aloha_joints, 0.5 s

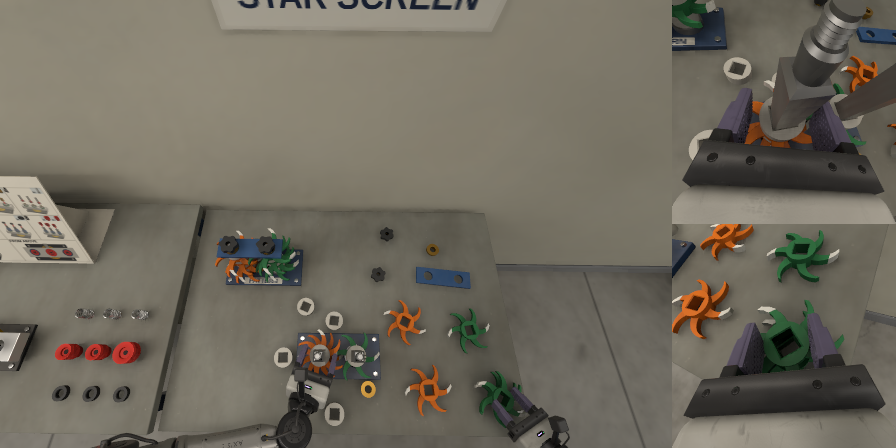R joints -10 63 -87 77 -112 -64 -17, 106 -440 57, 79 41 -45, 46 -89 0, 51. L joints -4 29 -82 104 -67 -61 -86, 208 44 114, 85 -27 -45, -30 -95 0, 67. Torso joints 593. Base. Head 0 66. Camera 220 0 919, 41 0 -91, 0 -100 0
[-0.068, 0.515, -1.424, 1.815, -1.174, -1.069, -1.503, 0.71, -0.169, 1.106, -1.524, 1.339, -1.949, -1.117, -0.290, 0.54, 0.593, 0.000, 0.000, 0.000, 0.002, 1.152]

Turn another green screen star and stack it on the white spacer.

[-0.141, 0.673, -1.459, 1.964, -1.237, -1.076, -1.494, 0.71, -0.250, 1.193, -1.428, 1.794, -1.635, -1.091, -0.676, 0.46, 0.593, 0.000, 0.000, 0.000, 0.003, 1.152]
